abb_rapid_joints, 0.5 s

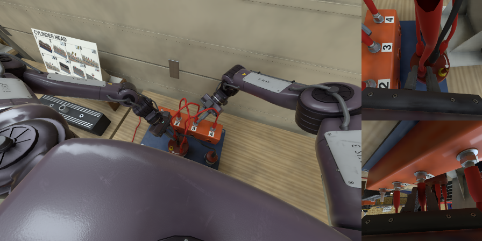R joints 86 -1 -122 52 -56 66 6, 437 67 959, -64 44 -63, -56 -83 0, 15. L joints 83 75 -120 124 -35 11 36, 314 143 940, -6 -65 -76, -100 9 -1, 17. Torso joints 826. Base. Camera 115 27 1519, 44 18 -88, 38 -93 0
T_ROB_R: MoveAbsJ [85.5,-0.6,-122.0,52.4,-55.8,65.6,6.1], vmax, fine, tool0;
T_ROB_R: g_MoveTo 15.5;
T_ROB_L: MoveAbsJ [83.4,74.8,-119.9,124.2,-34.8,11.4,36.4], vmax, fine, tool0;
T_ROB_L: g_MoveTo 16.6;
Set_torso [826.0];
Set_base [0.0,0.0,0.0];

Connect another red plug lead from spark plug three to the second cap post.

T_ROB_R: MoveAbsJ [86.3,0.7,-120.5,54.7,-56.7,63.8,6.6], vmax, fine, tool0;
T_ROB_R: g_MoveTo 0.0;
T_ROB_L: MoveAbsJ [83.8,75.7,-119.6,125.4,-35.8,10.6,36.8], vmax, fine, tool0;
T_ROB_L: g_MoveTo 0.1;
Set_torso [826.9];
